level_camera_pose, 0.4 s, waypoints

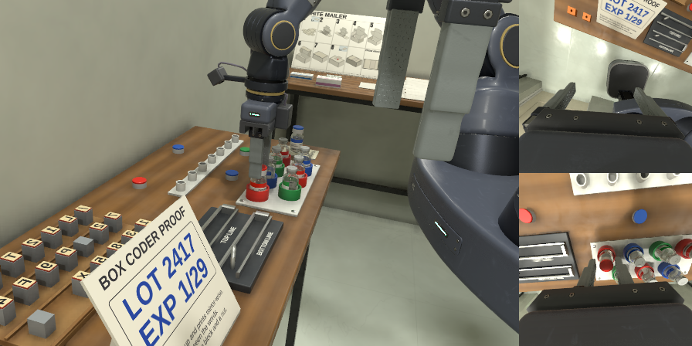R 24 287 719, 1 100 0, 27 0 96, 35. L 108 70 301, 0 100 0, 4 0 100, 110. Camera 353, 3 38 92, 100 -9 0
R506572430501600500527500596035 L527518325500600500504500600110

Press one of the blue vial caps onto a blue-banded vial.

R505566432
